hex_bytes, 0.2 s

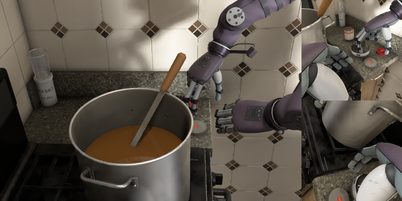R 131 632 891, 0 100 0, -79 0 -61, 85, tips 15 -8 140, 24 92 141, 6 92 141, -9 32 70, -22 32 63. L 219 571 709, 19 82 53, 92 5 -40, 114, tips 15 24 137, 21 -109 141, 4 -109 140, -13 -110 136, -28 -111 118. Camera 1668, -3 57 82, 100 5 0

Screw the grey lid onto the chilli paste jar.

7EC82A84B80B8016C74078008008008008008008008008008008008008008008007B084B8FC7E98A886A000800800800800800800800800800800800800800800800
